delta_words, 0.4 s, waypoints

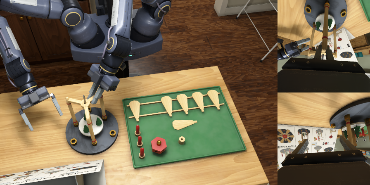R -352 967 582, 46 57 -68, 83 0 56, 110. L -166 880 621, -46 76 -45, 70 0 -71, 14. Base. Camera 1082, 0 80 60, 100 -1 0

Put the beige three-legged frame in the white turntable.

R right 0 L down 1 away 1 tipaway 0 open 18 B501500500
